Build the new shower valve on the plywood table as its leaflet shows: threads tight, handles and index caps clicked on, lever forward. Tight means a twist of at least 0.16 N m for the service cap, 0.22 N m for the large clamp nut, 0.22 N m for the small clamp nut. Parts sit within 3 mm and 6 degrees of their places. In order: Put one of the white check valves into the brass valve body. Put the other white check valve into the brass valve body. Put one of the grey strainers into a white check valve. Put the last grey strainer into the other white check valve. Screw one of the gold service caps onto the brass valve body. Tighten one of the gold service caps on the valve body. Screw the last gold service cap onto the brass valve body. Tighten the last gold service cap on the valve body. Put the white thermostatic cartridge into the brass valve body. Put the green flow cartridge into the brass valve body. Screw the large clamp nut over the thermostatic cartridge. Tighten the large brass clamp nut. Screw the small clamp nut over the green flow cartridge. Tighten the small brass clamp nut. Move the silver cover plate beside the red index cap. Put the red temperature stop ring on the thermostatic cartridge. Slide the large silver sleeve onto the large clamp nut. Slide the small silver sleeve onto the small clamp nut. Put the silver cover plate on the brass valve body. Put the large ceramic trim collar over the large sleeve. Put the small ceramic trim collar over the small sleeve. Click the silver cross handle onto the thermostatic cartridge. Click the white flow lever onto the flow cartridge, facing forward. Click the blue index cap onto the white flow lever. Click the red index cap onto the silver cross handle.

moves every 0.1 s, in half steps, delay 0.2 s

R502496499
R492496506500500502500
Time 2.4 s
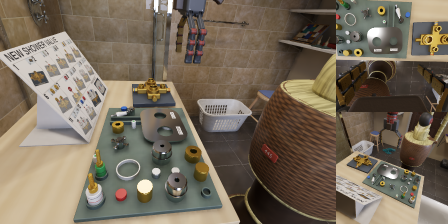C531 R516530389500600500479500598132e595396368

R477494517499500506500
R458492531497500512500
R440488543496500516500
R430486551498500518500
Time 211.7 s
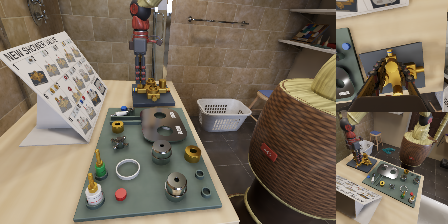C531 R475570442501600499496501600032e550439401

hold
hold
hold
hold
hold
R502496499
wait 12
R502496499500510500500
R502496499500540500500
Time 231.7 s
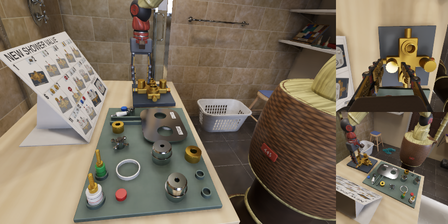C531 R475570441500600499596500527050e550439401

R502496499500438500500
R502496499500440500500
R502496499500440502500
R502496499500438502500
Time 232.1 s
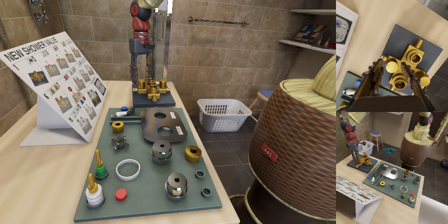C531 R475570441501600499569500572050e550439401

R502496499500438500500
R502494499502438500500
R502496499500438500500
R502496499500444500500
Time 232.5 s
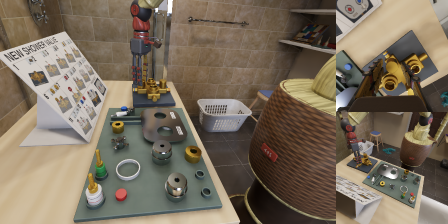C531 R475570441501600499530501595050e550439401

R502496499500466502500
R502496499500488502500
R502496499500498500500
hold
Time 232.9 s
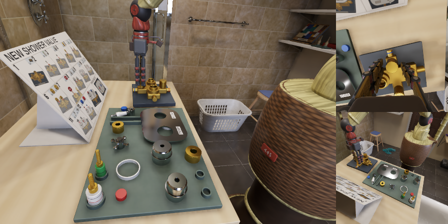C531 R475570441500600499498501600050e550439401

hold
hold
hold
R502496499500500500460
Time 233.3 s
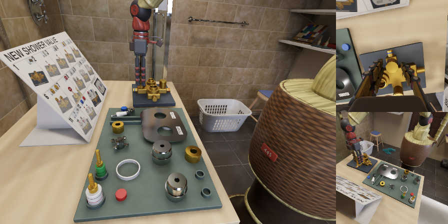C531 R475570441501600499497501600050e550439401

R502496499500500500460
R502496499500500500460
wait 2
R502496499502500500460
R502496499502500500460
R502494499500500500465
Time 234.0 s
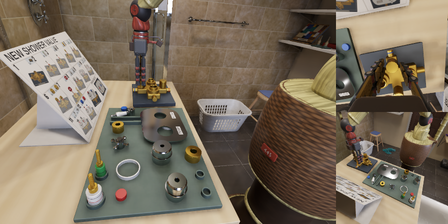C531 R475570441501600500497500600035e550439401

hold
hold
hold
hold
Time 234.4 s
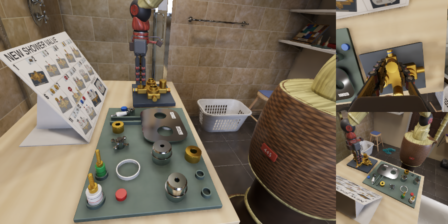C531 R475570442501600500497500600032e550439401

hold
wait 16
R503494497500518502500
R503494497500550502500
R502494499500572500500
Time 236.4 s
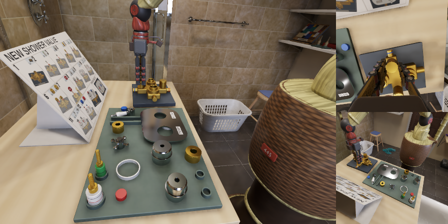C531 R475570442501600500497500600032e550439401

R502496499500580500500
R502496499500580500500
R502496499500580500500
R502496499500580500500
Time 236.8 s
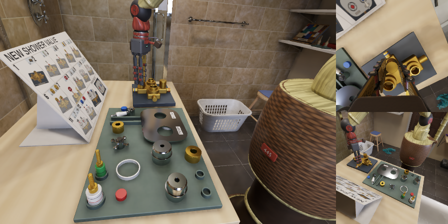C531 R475571442500600500542500591032e550439401

R502496499500580500500
R502496499500470500500
hold
hold
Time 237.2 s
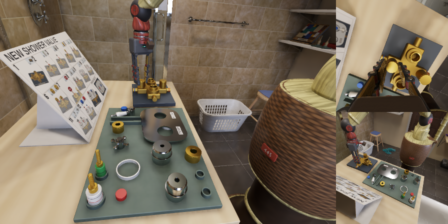C531 R475571441501600500585500553033e550439401

hold
hold
R502496499500500500518
hold
hold
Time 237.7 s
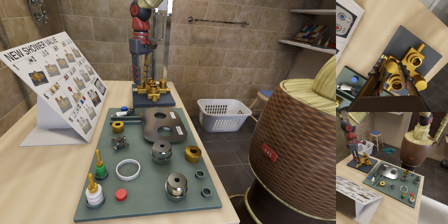C531 R475571441501600500568500573032e550439401

hold
hold
hold
hold
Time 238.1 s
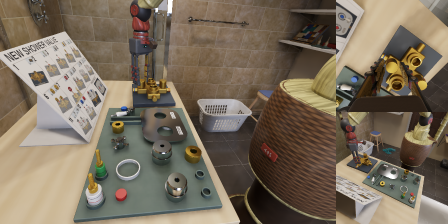C531 R475571442501600500568500573050e550439401

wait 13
R502496499500486500500
R502496499500462500500
R502496499500444502500
R502496499500438502500
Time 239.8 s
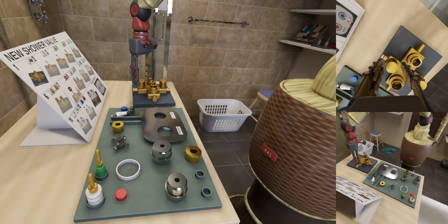C531 R475571441501600500565500576050e550439401

R502496499500438500500
R502496499500438500500
R502496499500438500500
R502496499500438500500
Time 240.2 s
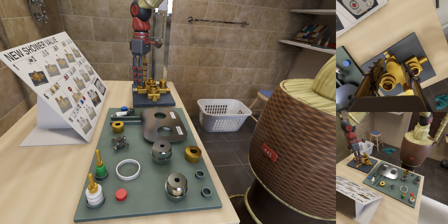C531 R475571441501600499521500598050e550439401

R502496499500440502500
R503496497500454502500
R504496499502476500500
R502494499
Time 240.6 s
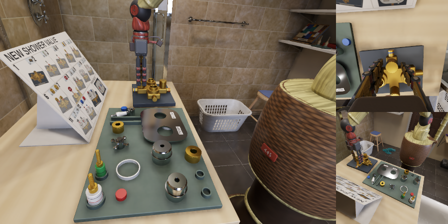C531 R475571441501600499481501598050e550439401

hold
hold
hold
hold
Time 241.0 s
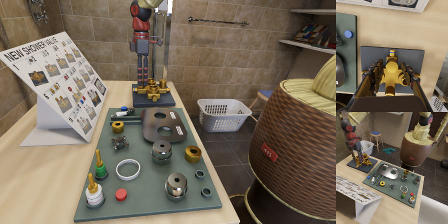C531 R475570441501600500470500595050e550439401

hold
R502496499500500500460
R502496499500500500460
R502496499500500500460
hold
R502496499500500500460
R502496499500500502461
hold
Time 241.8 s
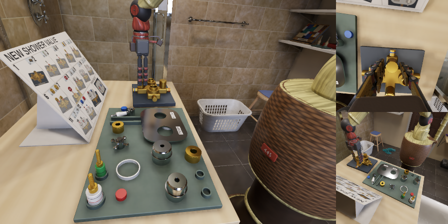C531 R475571441501600500470500595039e550439401

hold
hold
hold
hold
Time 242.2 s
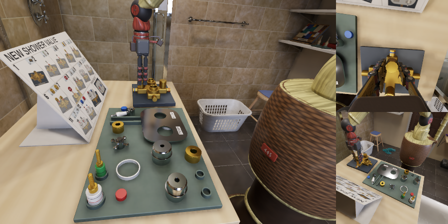C531 R475570442500600500470500595032e550439401

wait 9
R502496499
hold
hold
hold
hold
hold
hold
hold
hold
R502496499500506500500
R502496499500514500500
R502496499500520500500
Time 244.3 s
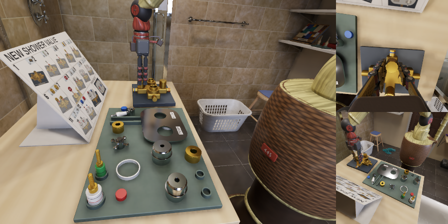C531 R475570442500600500471500596032e550439401

R502496499500520500500
R502496499500514500500
R502496499500510500500
R502496499500500500500
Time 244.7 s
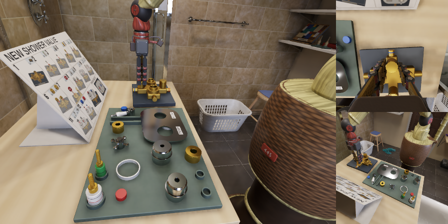C531 R475571442500600500483500599032e550439401

R502496499500496500500
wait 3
R502496499500498500518
hold
hold
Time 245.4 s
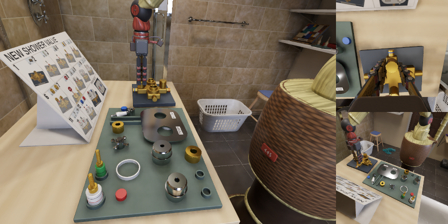C531 R475571442500600500483500599032e550439401

hold
hold
hold
hold
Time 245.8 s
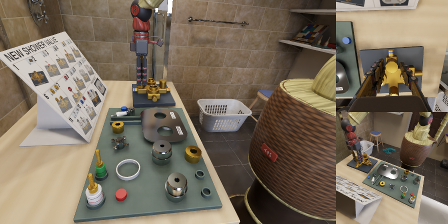C531 R475571442500600500483500599047e550439401

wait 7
R502478499
R502456499
R501434494
R504430483
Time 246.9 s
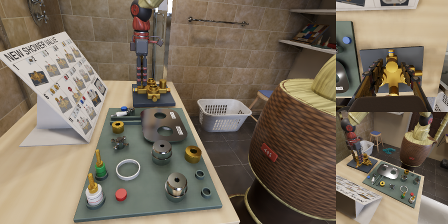C531 R475569441500600500483500598050e550438401

R502444459
R499468436500500500503
R497486419500500500503
R498492413500500500503
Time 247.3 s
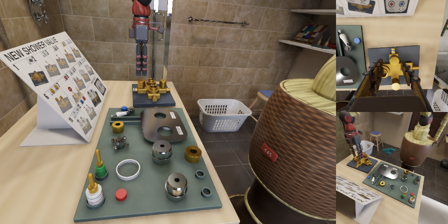C531 R475556436500600500483500598050e554429395

R499494409500500500503
R497494409498500500494
R497494409498502500500
R497494409
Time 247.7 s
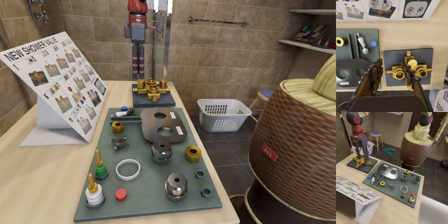C531 R474555420500600501483499599053e555425388

R497494411
R497494409
R499494409
R499494411
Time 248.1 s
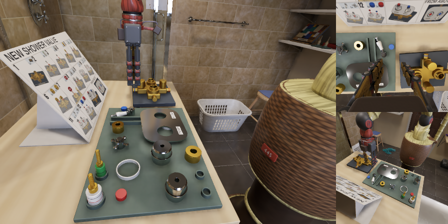C531 R473555400500600500484500599048e555423378

R501496412
R497494409
R497494409500500500503
R497494409500502500497
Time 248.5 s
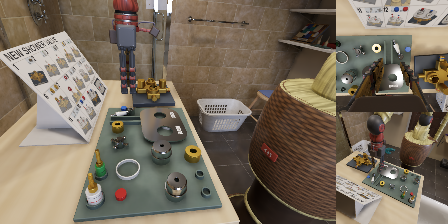C531 R472554381500600500484499599047e555421369

R497494409
R497494411
R496494413498500500506
R498494413
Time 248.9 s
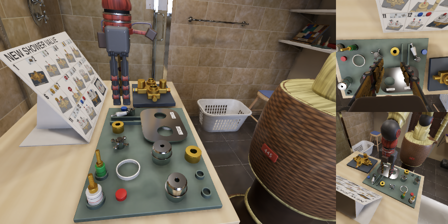C531 R471554361500600501485499599048e555420359

R498494413
R496494413
R496494413
R499494411
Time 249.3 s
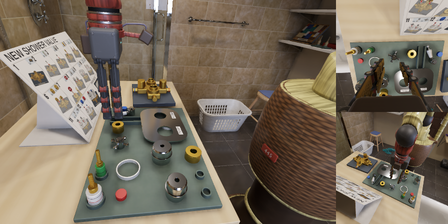C531 R470553342500600501485499599044e554421350

R498494413498502501503
R498496413
R497508417
R497524425
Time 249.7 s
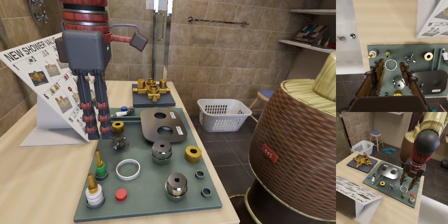C531 R469553322500600501485499599044e554423341

R499546446498500500495
R500560467
R503558488
R504544499500500502505
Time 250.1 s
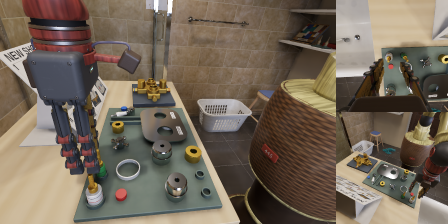C531 R468558306500600501486499599047e551428333

R505522505
R503504503500500502515
hold
R501496502
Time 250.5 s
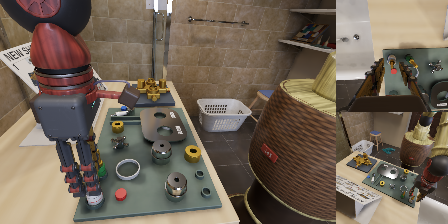C531 R468569304500600501486499599042e548434331

hold
R501496502500500500503
R501496502500500500496
hold
